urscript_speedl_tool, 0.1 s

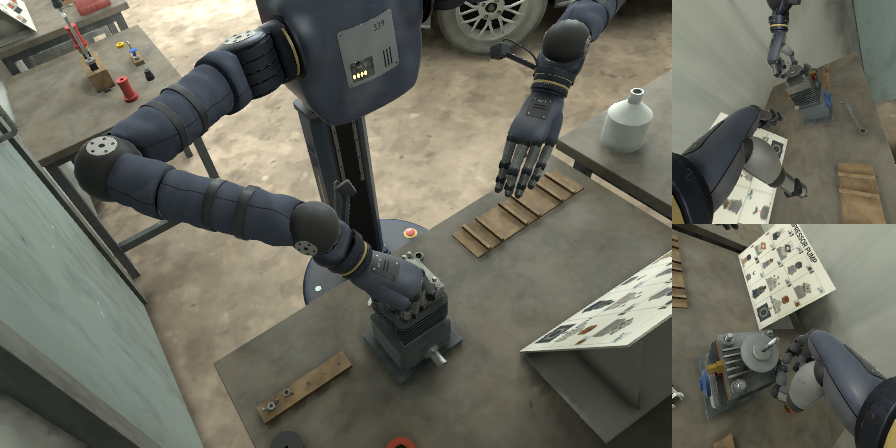R -5 689 434, 0 100 1, 97 0 -23, 6, tips 19 32 105, 19 62 108, 6 44 70, -10 41 62, -22 41 56. L 215 647 667, -14 98 -13, 50 18 85, 96, tips 15 14 122, 21 -109 123, 4 -109 124, -13 -109 121, -28 -107 100. Base. Camera 894, -12 74 66, 99 16 0

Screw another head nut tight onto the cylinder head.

speedl(in_tool([0.000, 0.000, 0.000, 0.00, 0.00, 0.00]), a=5) # right
rq_move(245) # right
set_thumb([-0.037, 0.009, -0.002]) # right
set_index([0.030, -0.019, -0.002]) # right
set_middle([0.000, 0.000, 0.000]) # right
set_ring([0.000, 0.000, 0.000]) # right
set_little([0.000, 0.000, 0.000]) # right
speedl(in_tool([0.000, 0.000, 0.000, 0.00, 0.00, 0.00]), a=5) # left
rq_move(0) # left
set_thumb([0.000, 0.000, 0.000]) # left
set_index([0.000, 0.000, 0.000]) # left
set_middle([0.000, 0.000, 0.000]) # left
set_ring([0.000, 0.000, 0.000]) # left
set_little([0.000, 0.000, 0.000]) # left
set_base([0.000, 0.000, 0.00])
